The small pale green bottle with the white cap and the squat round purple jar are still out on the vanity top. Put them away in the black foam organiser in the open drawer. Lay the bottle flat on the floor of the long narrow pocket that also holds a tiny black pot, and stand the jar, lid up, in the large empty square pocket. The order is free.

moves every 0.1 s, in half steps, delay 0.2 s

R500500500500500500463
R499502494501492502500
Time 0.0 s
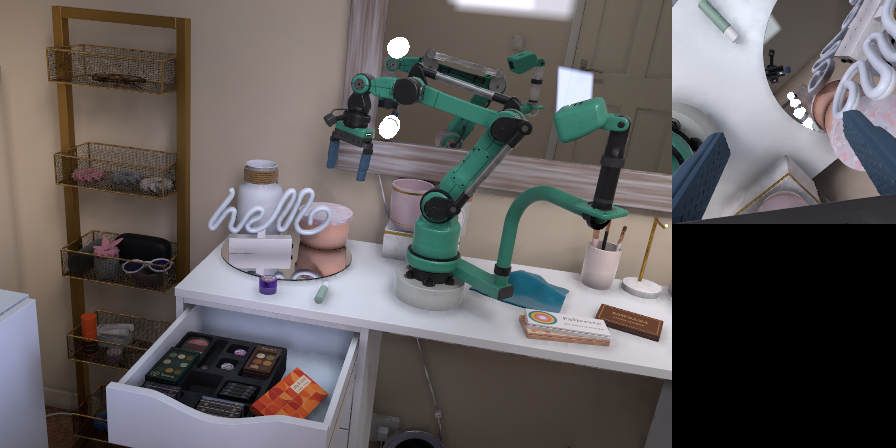C520 R512591573489599500428492569076

R496504482504478503500
R492508470508462503500
R488514463512448505500
R488518463513438504500
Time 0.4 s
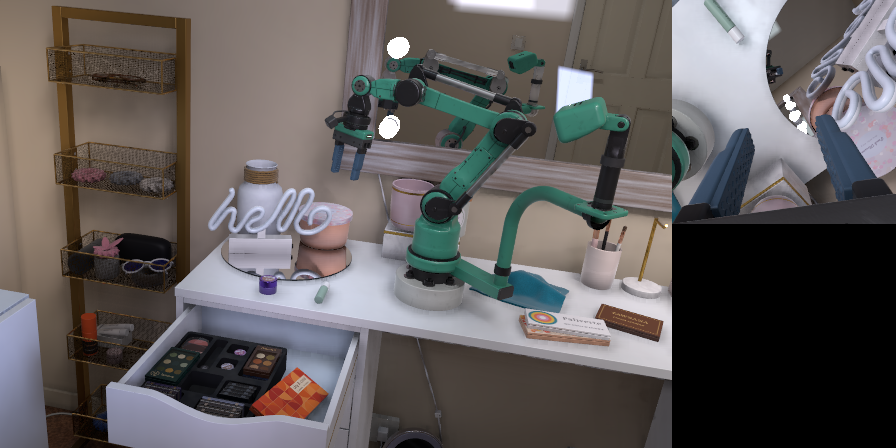C520 R511591570488599500421490560039

R488520463515432504500
R490522467517432503500
R491522469519432502500
R493522472522432500500
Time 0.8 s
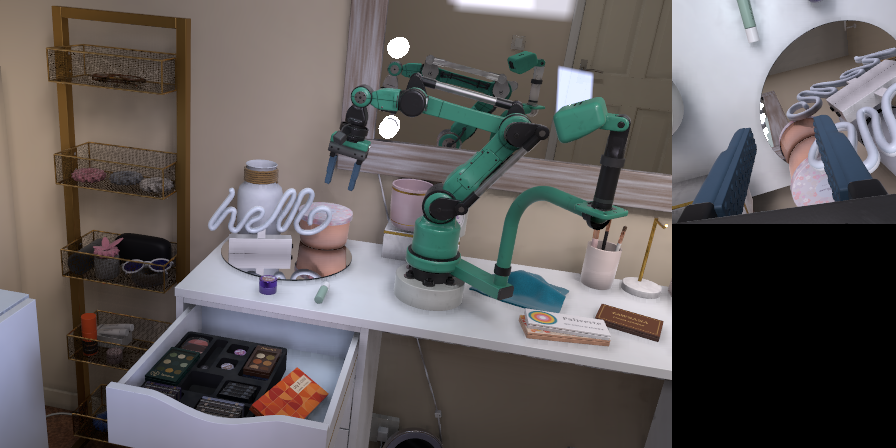C520 R509595562484599505403483517039

R494522474523432497500
R492522475522432496500
R493522477521436494500
R494522479525436492500
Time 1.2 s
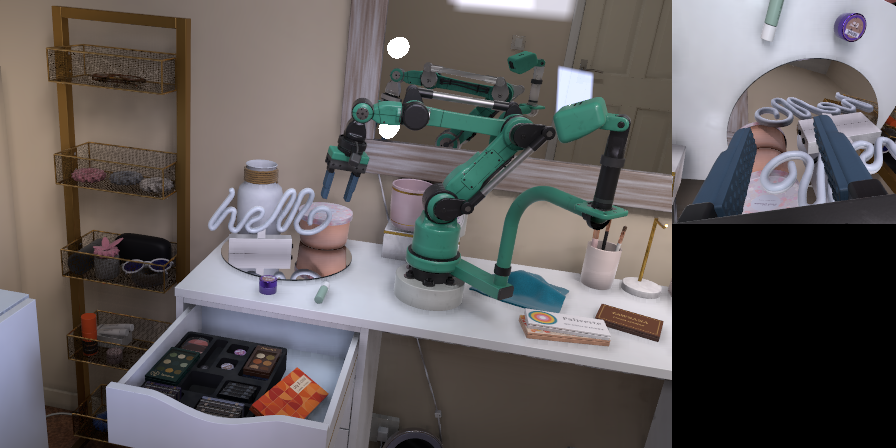C520 R507600556480597512408486464039

R494522479526434489500
R495522480525436488500
R496522482524438486500
R496524482524436481500
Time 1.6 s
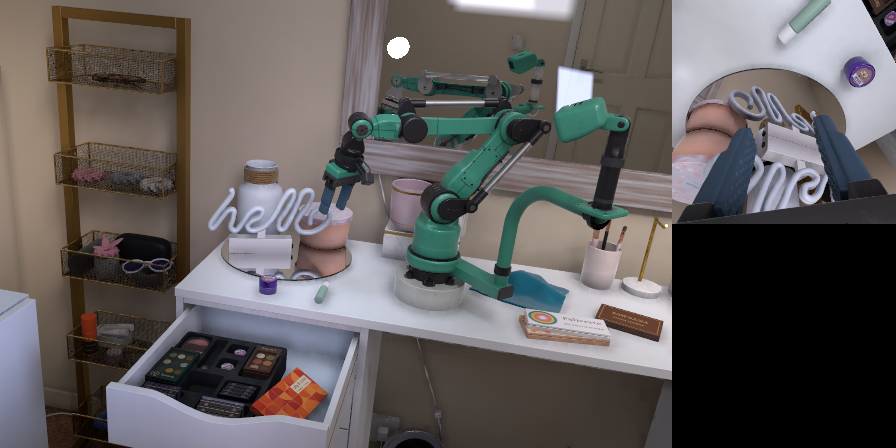C520 R505606551479596521440504420039

R496524482525438479500
R496524482524438477500
R496524482523440475500
R497526481522438473500
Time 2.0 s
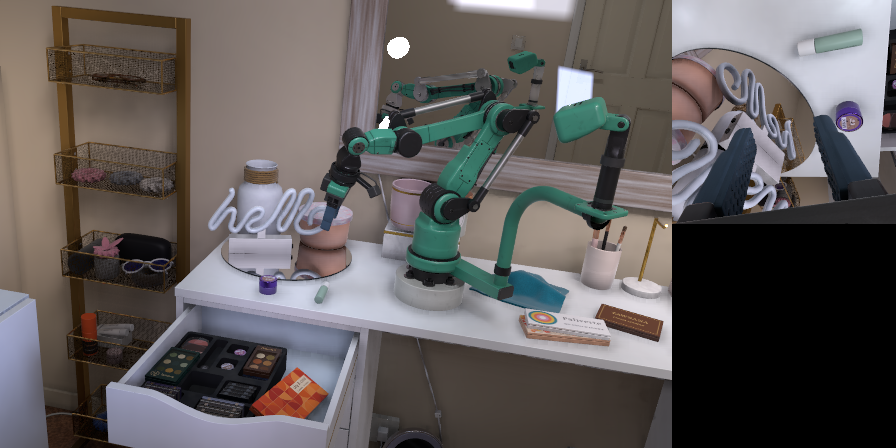C520 R505610548482594529479525405039

R498526483521440471500
R496528484522440467500
R496528484521442465500
R497530481517442462500
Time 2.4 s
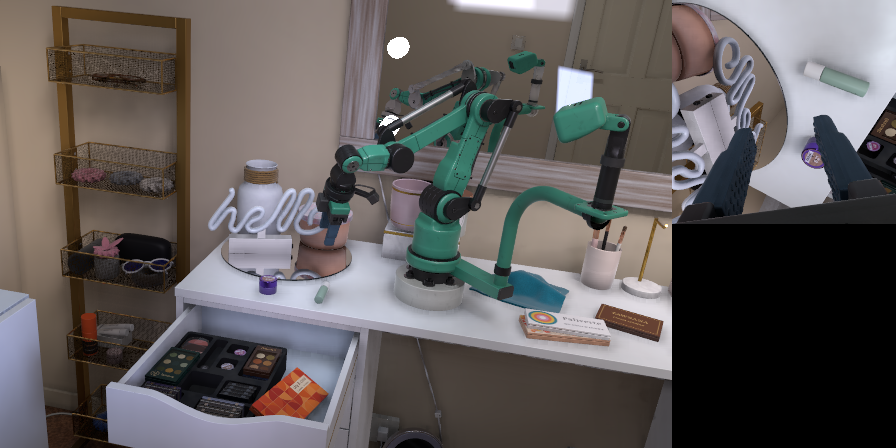C520 R504616544486592537528539412039

R497530481513444460500
R497534481513444458500
R499536480512444456500
R499538480510448457500
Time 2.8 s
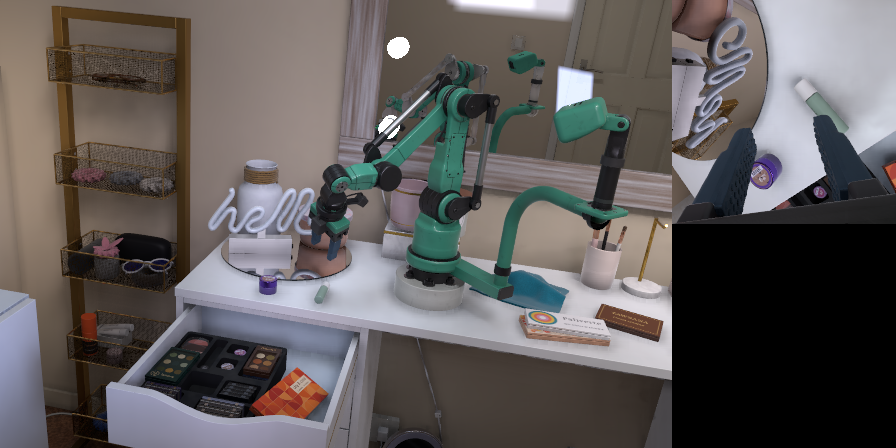C520 R503622540495590544572534439039

R497540481505452457500
R497536486502462463500
R499528489500474473500
R499516494499484485500
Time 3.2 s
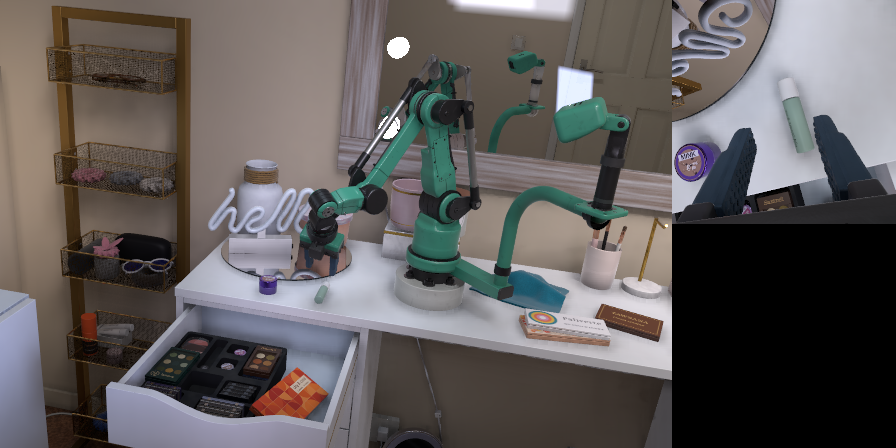C520 R503631536506587549596509473039

R500506496
hold
R500500500
hold
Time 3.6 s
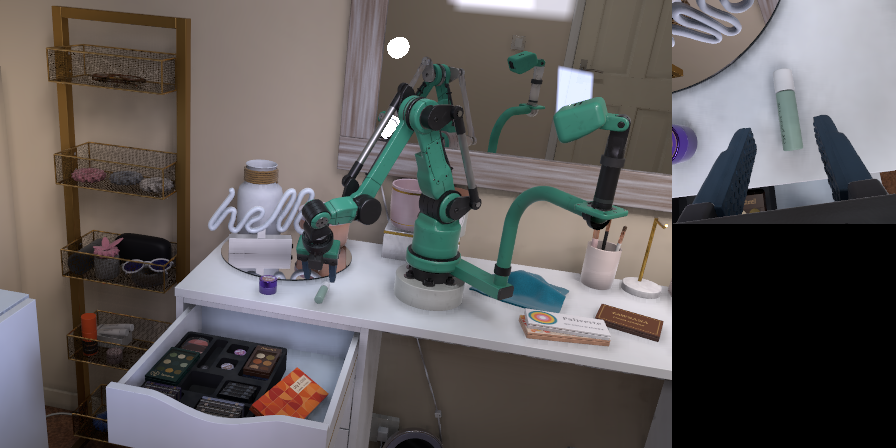C520 R503634535509586550598500482039

R501510502
R504524503
R504532504
R503536505
R503534505
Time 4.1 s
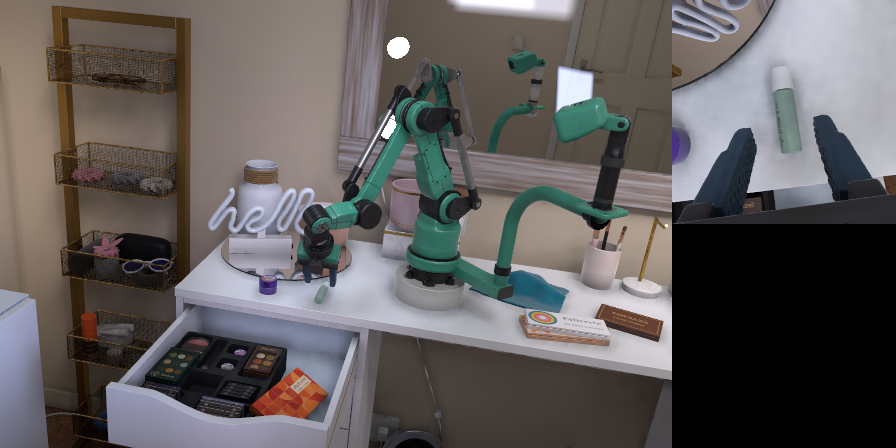C520 R503637535509586550598500482039

R502528504
R501518502
hold
hold
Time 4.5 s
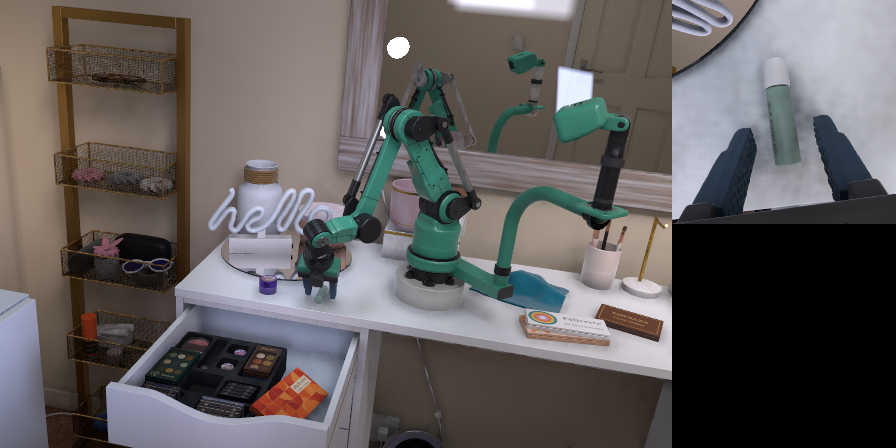C520 R504644536509586550598500482039

R500500500502500499461
hold
R500500500500500500500
hold
